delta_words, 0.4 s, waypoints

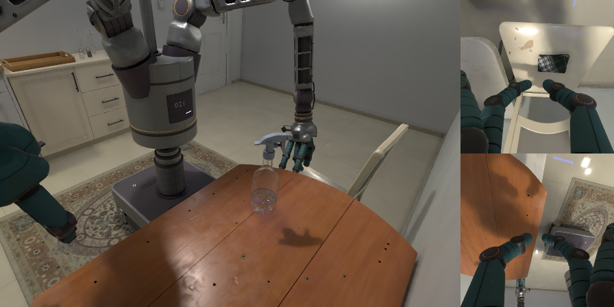R -335 401 358, 11 98 17, -86 0 51, 22, tips 0 -27 232, 37 162 209, 0 24 234, -37 164 207. L 391 749 1103, 13 98 -17, 67 3 74, 26, tips 0 29 232, 37 -164 207, 0 -26 234, -37 -165 206. Camera 1354, 1 53 85, 100 -2 0

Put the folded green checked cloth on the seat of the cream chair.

done
